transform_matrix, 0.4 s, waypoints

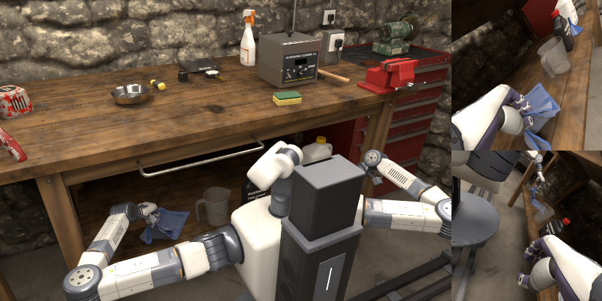R 198 -394 621, 0 -2 -100, 50 87 -1, 30, tips 15 24 125, 21 70 126, 4 69 125, -13 70 121, -28 72 109. L 473 315 555, 16 -15 -98, -72 66 -22, 1, tips 16 -39 124, 21 -55 125, 4 -54 125, -13 -50 121, -27 -52 110. Base. Camera -575 456 1477, 79 -35 -50, -41 -91 -2
right matrix: -0.869 0.495 0.004 0.198 0.495 0.869 -0.015 -0.394 -0.011 -0.012 -1.000 0.621; gripper: 0.030; thumb: 0.015 0.024 0.125; index: 0.021 0.070 0.126; middle: 0.004 0.069 0.125; ring: -0.013 0.070 0.121; little: -0.028 0.072 0.109
left matrix: -0.681 -0.716 0.156 0.473 -0.733 0.664 -0.151 0.315 0.004 -0.217 -0.976 0.555; gripper: 0.001; thumb: 0.016 -0.039 0.124; index: 0.021 -0.055 0.125; middle: 0.004 -0.054 0.125; ring: -0.013 -0.050 0.121; little: -0.027 -0.052 0.110
base: 0.000 0.000 0.000

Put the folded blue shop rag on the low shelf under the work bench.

right matrix: -0.869 0.495 0.003 0.198 0.495 0.869 -0.016 -0.394 -0.010 -0.013 -1.000 0.621; ring: -0.013 0.069 0.121
left matrix: -0.720 -0.665 0.197 0.452 -0.693 0.689 -0.211 0.339 0.004 -0.289 -0.957 0.537; gripper: 0.000; thumb: 0.016 -0.046 0.122; index: 0.020 -0.050 0.123; little: -0.027 -0.053 0.109
